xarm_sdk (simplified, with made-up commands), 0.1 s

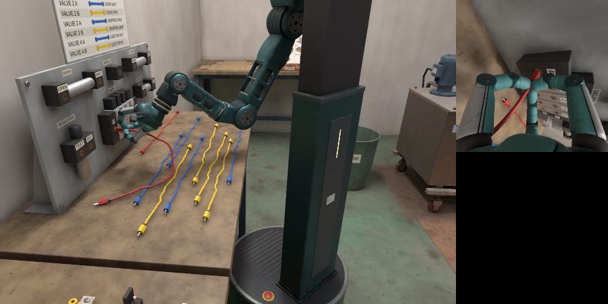R 288 531 933, 71 54 -46, 68 -34 65, 5, tips 0 -12 135, 7 4 133, -10 6 135. Base. Camera -690 864 1290, 71 -56 -42, -62 -78 -2
arm.set_servo_cartesian([287.7, 531.2, 933.5, 125.1, -37.4, 104.0])
arm.set_gripper_position(26)
arm.move_thumb(0.0, -11.8, 135.0)
arm.move_index(6.9, 4.0, 133.0)
arm.move_middle(-10.4, 6.0, 135.0)
base.move(0.0, 0.0, 0.0)

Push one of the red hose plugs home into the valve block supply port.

arm.set_servo_cartesian([293.4, 536.9, 934.4, 125.0, -37.5, 104.1])
arm.set_gripper_position(6)
arm.move_thumb(0.0, -10.1, 133.8)
arm.move_index(6.4, 3.3, 133.1)
arm.move_middle(-7.2, 3.9, 133.8)
